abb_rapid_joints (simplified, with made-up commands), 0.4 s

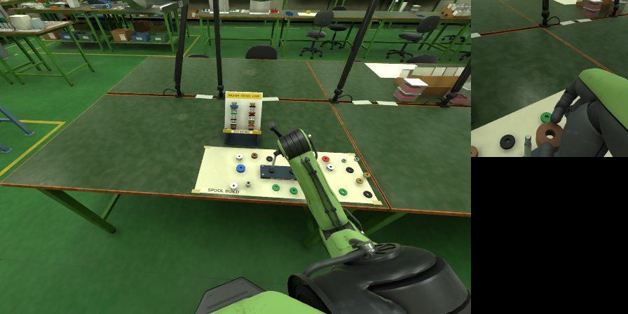R joints 15 30 123 -104 84, 516 -347 177, 42 13 -90, 28 -96 0, 16, tips 17 25 107, 17 67 108, 6 45 63, -10 43 56. Torso joints 649. Base. Head -18 48. Camera 125 -25 663, 64 -21 -74, -31 -95 0
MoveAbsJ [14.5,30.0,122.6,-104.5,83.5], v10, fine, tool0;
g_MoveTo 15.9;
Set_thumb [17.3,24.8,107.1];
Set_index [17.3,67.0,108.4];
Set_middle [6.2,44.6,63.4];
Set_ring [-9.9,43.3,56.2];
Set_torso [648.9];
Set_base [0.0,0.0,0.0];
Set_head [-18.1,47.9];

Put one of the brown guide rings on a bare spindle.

MoveAbsJ [16.3,27.8,117.9,-99.6,79.4], v80, fine, tool0;
g_MoveTo 0.7;
Set_thumb [17.0,28.9,105.1];
Set_index [18.2,61.0,106.2];
Set_middle [6.2,44.6,63.3];
Set_ring [-9.9,42.6,56.1];
Set_head [-18.0,47.8];
